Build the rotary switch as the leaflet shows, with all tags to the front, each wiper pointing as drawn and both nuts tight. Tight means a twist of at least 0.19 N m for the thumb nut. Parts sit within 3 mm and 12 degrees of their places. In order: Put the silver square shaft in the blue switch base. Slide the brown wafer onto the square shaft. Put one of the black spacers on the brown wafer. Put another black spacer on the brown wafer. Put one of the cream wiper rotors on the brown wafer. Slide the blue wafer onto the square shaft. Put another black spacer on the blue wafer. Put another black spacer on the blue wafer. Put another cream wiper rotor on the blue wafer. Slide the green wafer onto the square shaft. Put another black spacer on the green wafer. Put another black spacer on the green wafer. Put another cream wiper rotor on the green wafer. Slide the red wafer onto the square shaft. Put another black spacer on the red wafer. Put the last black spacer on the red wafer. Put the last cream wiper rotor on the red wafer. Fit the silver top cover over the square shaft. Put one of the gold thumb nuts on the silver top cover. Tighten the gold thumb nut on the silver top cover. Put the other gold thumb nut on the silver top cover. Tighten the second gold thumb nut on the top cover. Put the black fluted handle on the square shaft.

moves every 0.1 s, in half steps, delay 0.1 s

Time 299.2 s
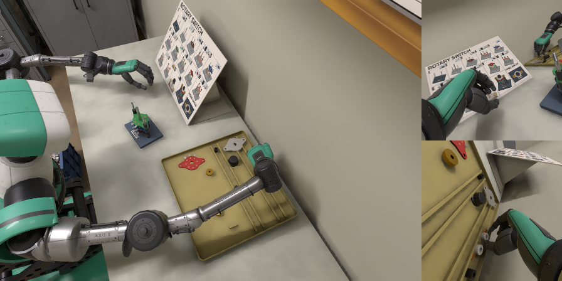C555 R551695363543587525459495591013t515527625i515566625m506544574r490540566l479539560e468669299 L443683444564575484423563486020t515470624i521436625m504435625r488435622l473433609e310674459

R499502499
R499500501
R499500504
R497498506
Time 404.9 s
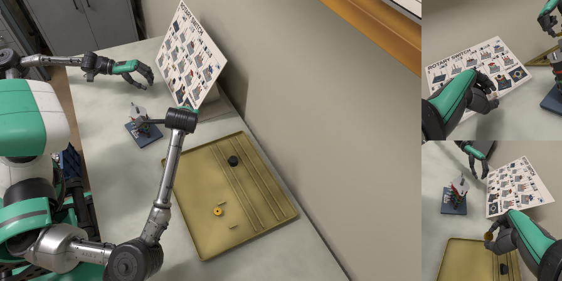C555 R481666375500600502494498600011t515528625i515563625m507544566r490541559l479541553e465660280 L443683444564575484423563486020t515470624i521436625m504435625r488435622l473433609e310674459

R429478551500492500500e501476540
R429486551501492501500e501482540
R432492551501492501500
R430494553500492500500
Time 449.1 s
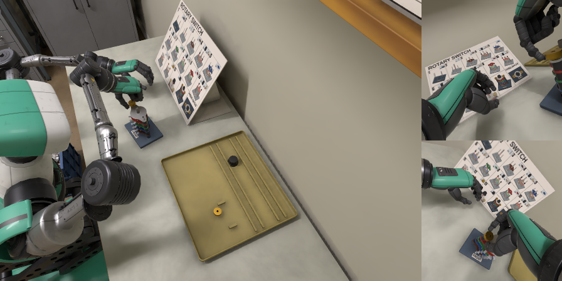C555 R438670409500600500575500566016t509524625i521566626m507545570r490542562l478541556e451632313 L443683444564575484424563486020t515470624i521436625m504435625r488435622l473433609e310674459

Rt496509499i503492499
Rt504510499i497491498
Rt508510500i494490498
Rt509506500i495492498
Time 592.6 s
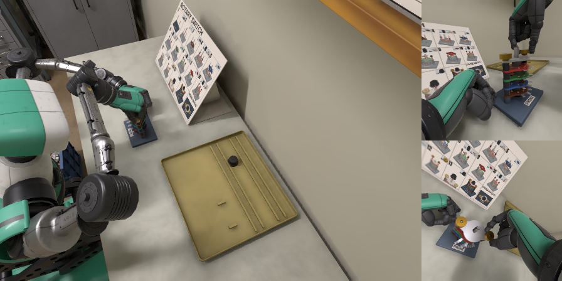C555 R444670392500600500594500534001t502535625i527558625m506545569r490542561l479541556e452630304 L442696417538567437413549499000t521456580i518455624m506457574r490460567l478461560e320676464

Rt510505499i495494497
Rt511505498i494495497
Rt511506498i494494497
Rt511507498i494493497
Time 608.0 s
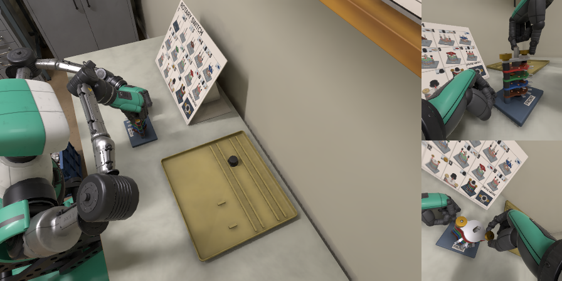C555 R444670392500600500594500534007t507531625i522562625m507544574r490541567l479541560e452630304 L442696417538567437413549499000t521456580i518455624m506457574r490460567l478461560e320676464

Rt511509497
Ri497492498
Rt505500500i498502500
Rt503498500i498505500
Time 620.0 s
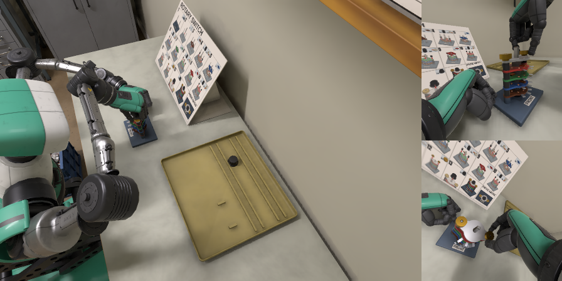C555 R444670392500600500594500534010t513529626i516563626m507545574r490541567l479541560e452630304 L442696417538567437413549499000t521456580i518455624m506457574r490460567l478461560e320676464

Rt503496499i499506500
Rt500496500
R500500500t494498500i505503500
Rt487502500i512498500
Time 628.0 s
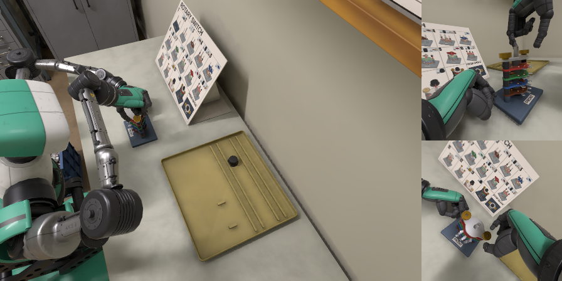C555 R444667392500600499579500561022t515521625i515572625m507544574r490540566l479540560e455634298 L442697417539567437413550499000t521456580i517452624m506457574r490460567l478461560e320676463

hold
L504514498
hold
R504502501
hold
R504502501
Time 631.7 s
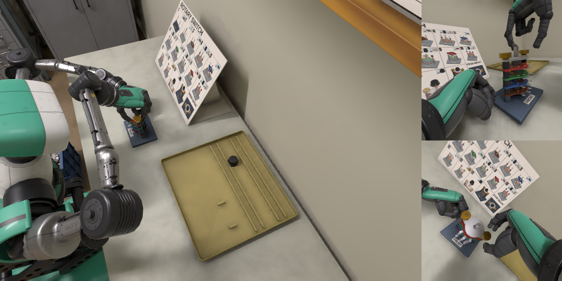C555 R444667392500600500579500561037t515521624i523573626m506573625r490540566l479539559e455634298 L442697417539567437413550499000t521456580i517452624m506457574r490460567l478461560e320676463

Rr500500501l500500501
Li500503499
Rt500498500i500501500m500501500 Li500501499
R504502501 L501512499
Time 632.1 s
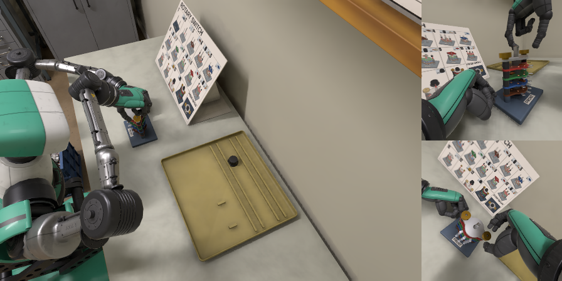C555 R444667392500600500579500561035t515522624i524572626m506572625r490540566l479539560e455634298 L442697417539567437413550499000t521456580i517453624m506457574r490460567l478461560e320676463

R504504501 Li499500500
R503506503 L501514499i500501500
R501508501
R500510500 Li499500500
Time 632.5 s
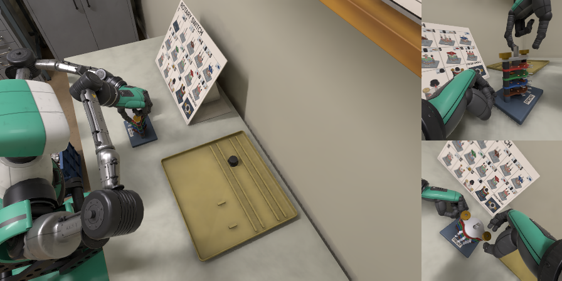C555 R444668392500600500579500561036t515521624i524572625m506572625r490540566l479539560e455634298 L442697417539567437413550499000t521456580i517452624m506457574r490460567l478461560e320676463

R501510501
R503510503 Li500501500
R502510504 L503514500
R501510501
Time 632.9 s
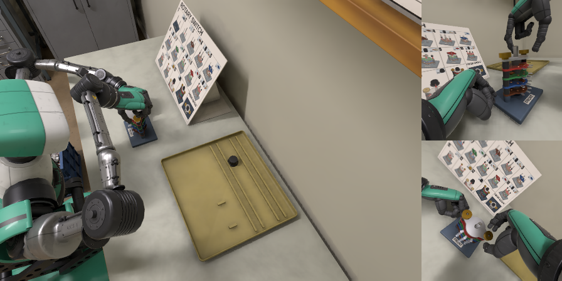C555 R444670392500600500579500561036t515521624i524572625m506572625r490540566l479539560e456635298 L442697417539567437413550499000t521456580i517452625m506457574r490460567l478461560e320676463

hold
hold
hold
R501502501t500505500i500495500m500495500
hold
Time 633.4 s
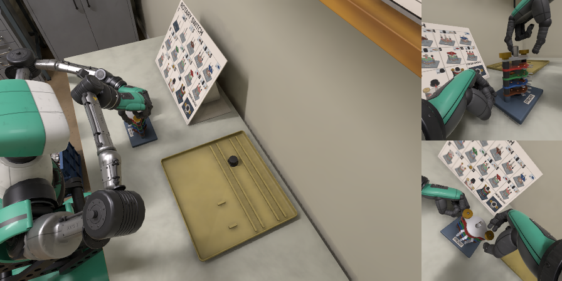C555 R444671392500600500579500561035t515522624i524571625m506571625r490540566l479539560e456635298 L442697417539567437413550499000t521456580i517452625m506457574r490460567l478461560e320676463

Ri500495500
Rt500504500i500495500m500495500
Rt500503500i500495500
Rt500503500i500495500m500495500 Li499502499
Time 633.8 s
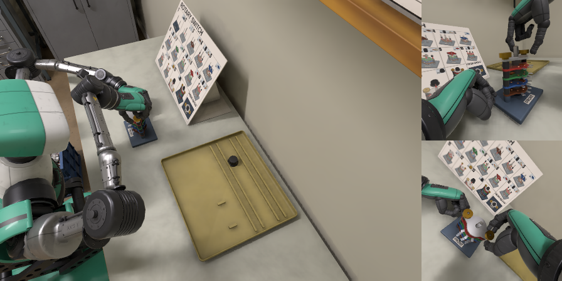C555 R444671392500600500579500561024t515527624i524565626m506566625r490540566l478539560e456635298 L442697417539567437413550499000t521456580i517452625m506457574r490460567l478461560e320676463

Rt500504500i500494500m500495500
Ri500493499m500495500
Rt500505500i500492499m500494500 Li500503499
Rt500506500i499491499m500494500
Rt500507500i499490499m500493499 L501514499
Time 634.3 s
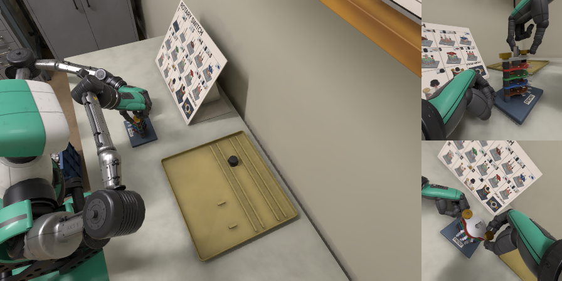C555 R444671392500600500579500561021t515527625i525564627m506562626r490540566l478539560e456635298 L442697417539567437413550499000t521456580i517452624m506456574r490460567l478461560e320676463

Rt499509499i499489498m500492498 Li500502499
Rt499511499i499488498m500491498
Rt499512499i499488498m500490498
Rt499513498
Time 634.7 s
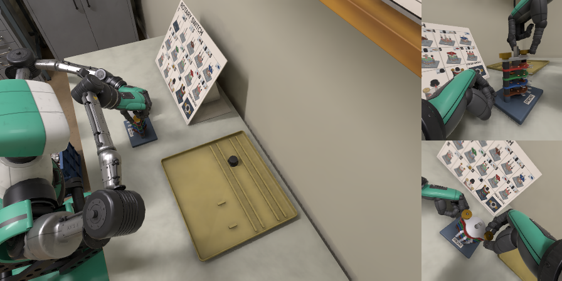C555 R445670392500600500579500561020t516526626i525562628m506561628r490540566l478539560e456635298 L442697417539567437413550499000t521456580i517452624m506456574r490460567l478461560e320676463

Rt499515497m500490497 Li499501500
Ri497490497m500493497
Rt501516495i496489496m499491495r500500498l501500498
Rt503522493i496487495m499488494r500500497 Li500503499
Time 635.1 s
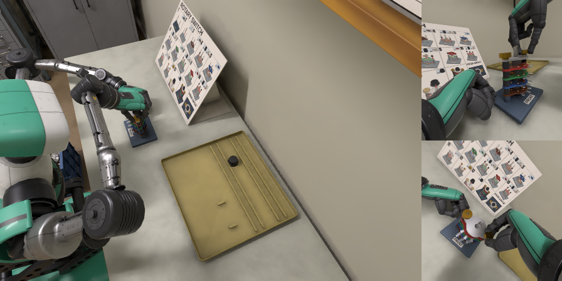C555 R444670392500600500579500561010t514532626i526556627m507557628r490540566l478539560e456635298 L442697417539567437413550499000t521456580i517452625m506456574r490460567l478461560e320676463

Rt505523492i496486495m499488494l501501497
Rr500500497
R500506503501504501500r500500497l501501497
R499506504501512501500r500500497
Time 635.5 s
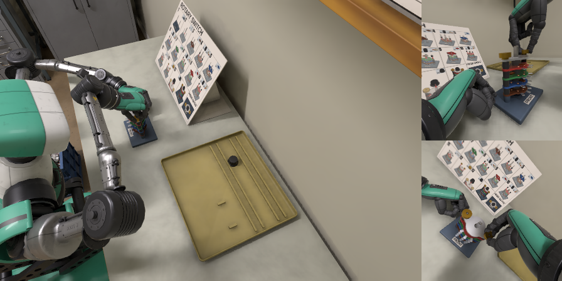C555 R445670392500600500579500561006t511535625i527556627m506555626r490540563l479540557e456635298 L442697417539567437413550499000t521456580i517452625m506457574r490460567l478461560e320676463

R500506506500518500500r500500497l500500498
R502506507500518500500t507519494r500500497l500500498
R502506507499518501500l500500498
R500506508499520501500r499501498l500501498e488484519
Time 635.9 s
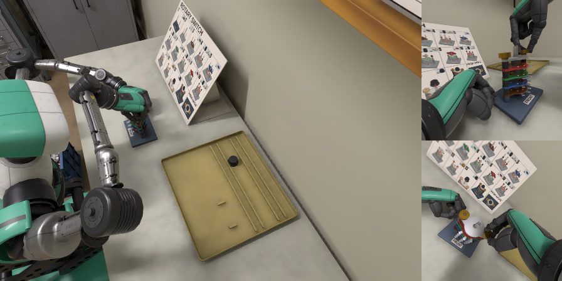C555 R444670391500600501585499552003t509537624i528558628m505552625r491540559l478540554e455634299 L442697417539567437413550499000t521456580i517452625m506456574r490460567l478461560e320676463

R500504508500520500500l500501498 L501516499
R497506509500518500500r499501499 L501516499
R497504509497518500500r500501499l500501498 Li500503499
R496502510499520501500i495486495m500495498
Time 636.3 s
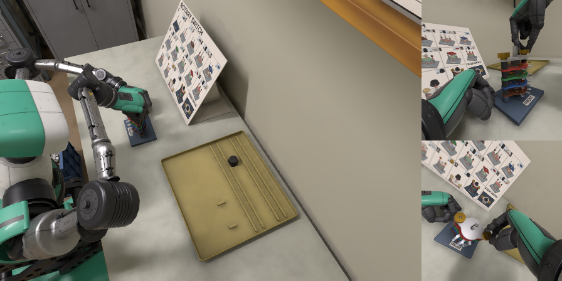C555 R445670391500600501592499540000t509544622i526556627m505549623r490541557l478541552e453631302 L442697417539567437413550499000t521456580i517452625m506456574r490460567l478461560e320676463

R496502507500520500500r500501499
R496502507500518500500r500501499 L501514499
R496502507500518500500r500501499
R496502507500520500500r500501499
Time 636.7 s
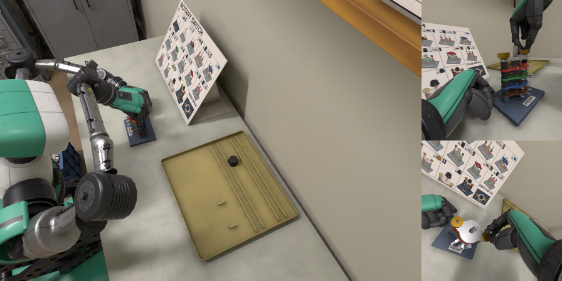C555 R445671391500600500596500527000t507545622i526553627m506552625r490542556l478542551e451630305 L442697417539567437413550499000t521456580i517452625m506456574r490460567l478461560e320676463

R497502506500520500500 L500514500
R496504507500520500500 Li500504499
R497504509501518501500
R497504509500512500500
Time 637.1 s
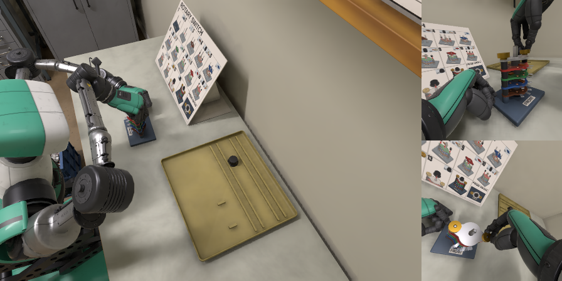C555 R445671391500600500599500513000t507545622i526553626m506552625r490543556l478542550e450628308 L442697417539567437413550499000t521456580i517452625m506456574r490460567l478461560e320676463

R499504507500508500500
R499504507500506500500
R499504507501506501500
R497504509500508500500
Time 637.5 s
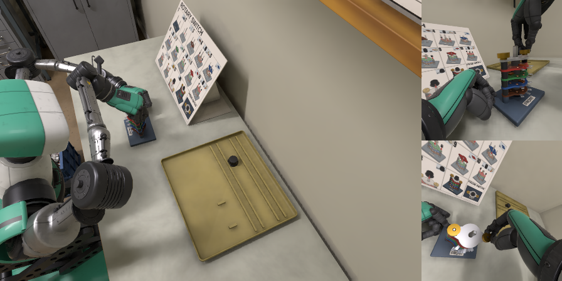C555 R445671391500600500600500507000t506545622i525552626m506552625r490543555l478542550e449628310 L442697417539567437413550499000t521456580i517451625m506456574r490460567l478461560e320676463

R497504509500510500500e489492512 Li500505498
R497504509500514500500
R497504509501518501500
R499504507500520500500 Li501506498
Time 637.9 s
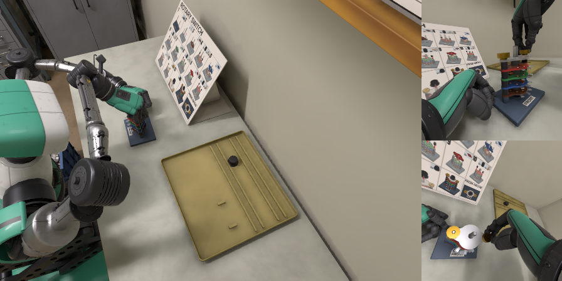C555 R445671391500600500600500500000t505545621i525552626m506552625r490543555l478542550e447627312 L442697417539567437413550499000t521456580i517451625m506456574r490460567l478461560e320676463

R499504507500516500500 Li501507498
hold
hold
hold
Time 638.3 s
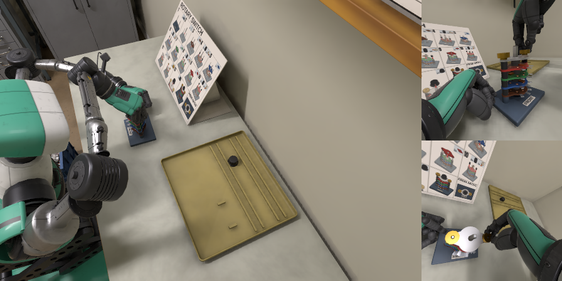C555 R445671391500600500599500489000t505545621i525552626m506552625r490543555l478542550e446626314 L442697417539567437413550499000t521456580i517452625m506456574r490460567l478461560e320676463

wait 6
Li501507497
hold
hold
Li501508497
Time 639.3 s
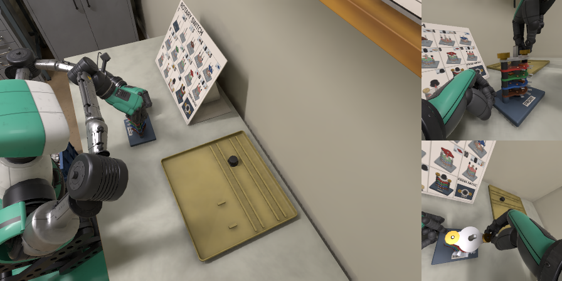C555 R445671391500600500599500489000t505545621i525552626m506552625r490543555l478542550e446626314 L442697417539567437414550499000t521456580i517451625m506456574r490460567l478461560e320676463

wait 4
Ri496489496
R497504506t511507498i497493497m500495497r500500501l500500501
Rt510493501i500504499m500506499r500499504l501497503
Rt507481503i499516500m500515500r500498508l501498505
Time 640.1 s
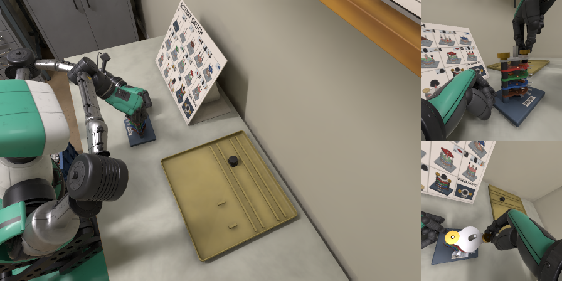C555 R445671391500600500599500489000t505545621i525552626m506553625r490543556l478542551e446626314 L442697417539567437413550499000t521456580i517452625m506456574r490460567l478461560e320676463

R497502506t507478503i500517500m500517500r500498505l501498507
Rt508475504i500517500r500499506l500500506
Rt510473504i499508499r500499504l500500504
Rt513474504i499502499r500499503l500500502 L500514500i501507497
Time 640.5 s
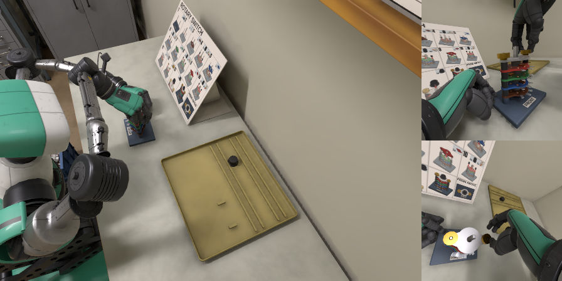C555 R445671391500600500599500489020t506536621i525570626m506570625r490541564l479539558e446626314 L442697417539567437413550499000t521456580i517453624m506456574r490460567l478461560e320676463

R495504509t516475503
Rt517478502 L500514500
Rt518484501 Li501507497
Rt508498500
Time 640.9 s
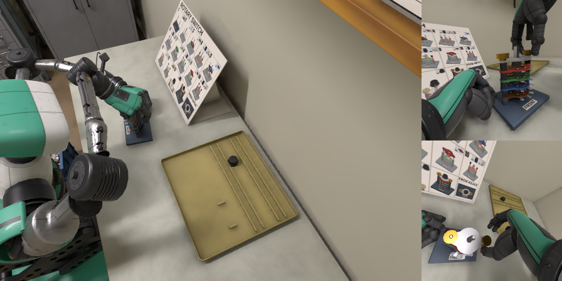C555 R444671392500600500599500490046t521510624i524571625m506571625r490540566l479539559e446626314 L442697417539567437413550499000t521456580i517452624m506456574r490460567l478461560e320676463

Rt495511501
Rt491514500
Rt491513500
Rt494509499
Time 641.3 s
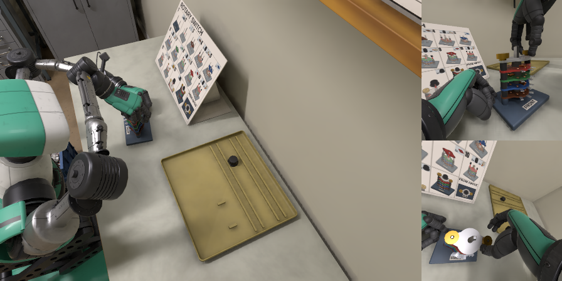C555 R444671392500600500599500489041t519515625i524571625m506571625r490540566l479539560e446626314 L442697417539567437413550499000t521456580i517453624m506457574r490460567l478461560e320676464

Rt495510499 Li502509496
Rt495511499
Rt495512499 Li502510496
Rt495511499
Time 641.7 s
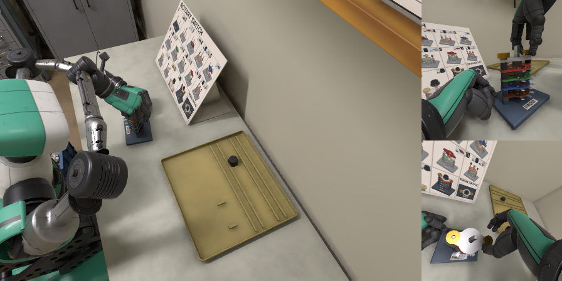C555 R443671392500600500599500489037t516519625i524571625m506571625r490540566l479539560e446626314 L442697417539567437413550499000t521456580i519453624m506457574r490460567l478461560e320676464

Rt497509499
hold
L500514497
Rt498509498 Li500509496
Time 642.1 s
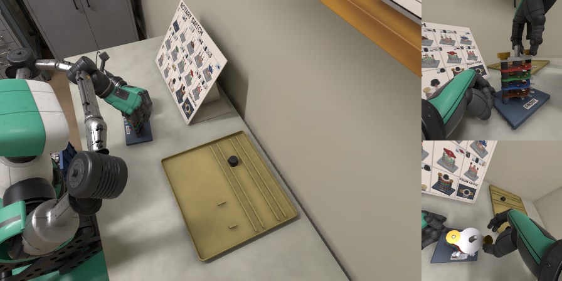C555 R443671392500600500599500489037t515519625i524571625m506571625r490540566l479539560e446626314 L442697417539567437413550499000t521456580i519453624m506457574r490460567l478461560e320676464

hold
R504500498500498500500t498510498 Li500509496
R503500500500496500500
R500500500500496500500t498510498
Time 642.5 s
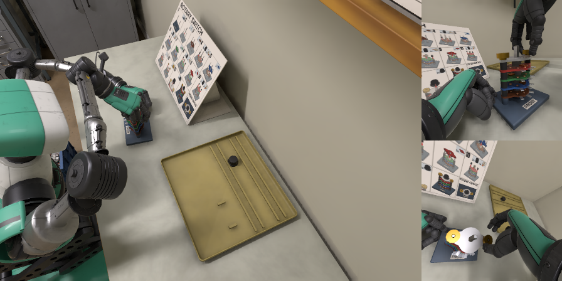C555 R443671392500600500599500490036t515520625i524571625m506571625r490540566l479539560e446626314 L442697417539567437414550499000t521456580i518453624m506457574r490460567l478461560e320676463

R497498500500494500500t498510498
R496498502500492500500t498510498 L501514499
R496498502500490500500
R496498502500486500500 Li501510495
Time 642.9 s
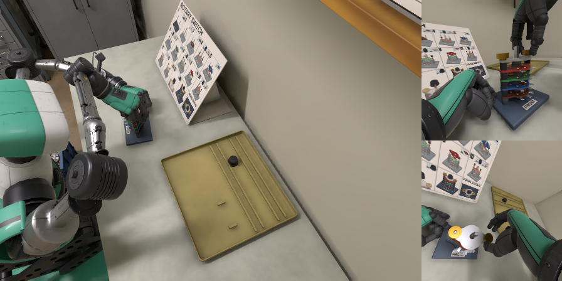C555 R442671392500600500600500494031t515525624i524571625m506571625r490540566l479539560e446626314 L442697417539567437414550499000t521456580i517453624m506457574r490460567l478461560e320676463

R497498500500482500500t498505499
R497500500500478500500 L500514500i502511495
R497500500500480500500t500501500 L500514500
R496500502500482500500
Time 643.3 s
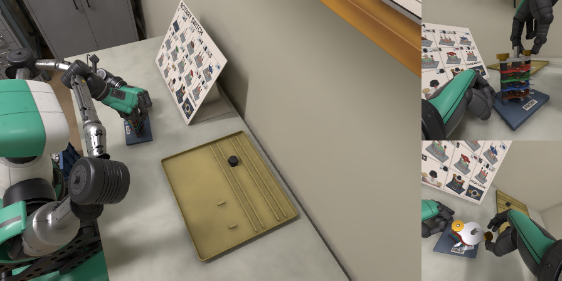C555 R441671392500600500600500508027t513529623i524571625m506571625r490540566l479539560e447627312 L442697417539567437414550499000t521456580i517453624m506457574r490460567l478461560e320676463

R497500503500486500500t500498500 Li503513494
R499500501499490501500t501495501 Li503513494
Rt501495501 Li503514494
Rt501496501
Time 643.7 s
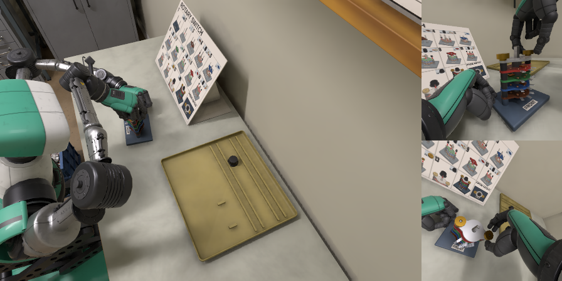C555 R440670392500600500599500516030t514526624i524571625m506571625r490540566l479539560e449628310 L442697417539567437413550499000t521456580i517454624m506457574r490460567l478461560e320676464

Li503512494
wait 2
Li502510495
R500500503
R497500503 Li502509495
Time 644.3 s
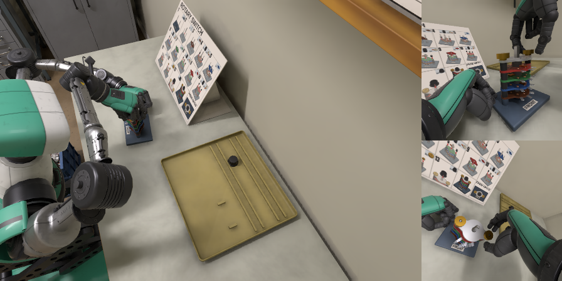C555 R440670392500600500599500516033t514523624i524571625m506571625r490540566l479539560e449628310 L442697417539567437413550499000t521457580i518456623m506457574r490460567l478461560e320676464

hold
Li501509496
Li501508496
Li500507497
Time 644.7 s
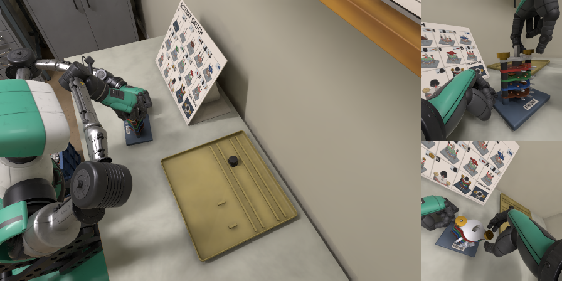C555 R440670392500600500599500516033t514523624i524571625m506571625r490540566l479539560e449628310 L442697417539567437413550499000t521457581i521457623m506457574r490460567l478461560e320676464

hold
L500504497i494503498
L501506501
Li500506497
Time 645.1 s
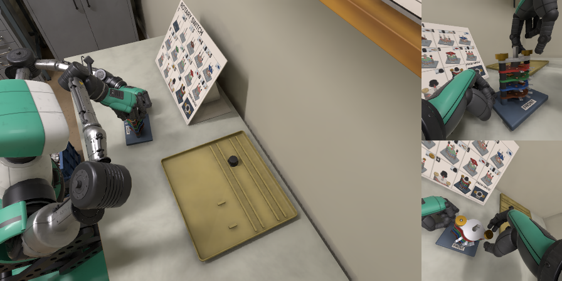C555 R439670392500600500599500516033t514523624i524571625m506571625r490540566l479539560e449628310 L442697416539567437413550499000t521457581i518456623m506457574r490460567l478461560e320676464

R503502503 L502506504
L500504503i500504498
hold
L500504500i499503499
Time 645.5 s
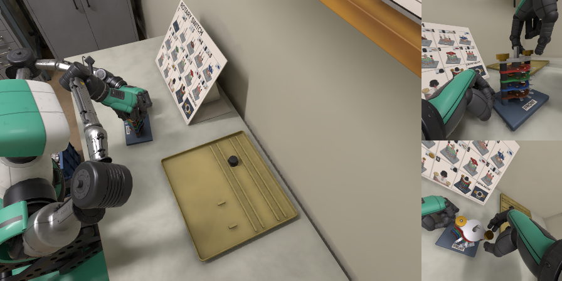C555 R440670392500600500599500516033t514523624i524571625m506571625r490540566l479539560e449628310 L442697417539567437413550499000t521457581i518457623m506457574r490460567l478461560e320676464

L500504500i498501499
Li498502499
Li498500500
Li498501500
Li497499500
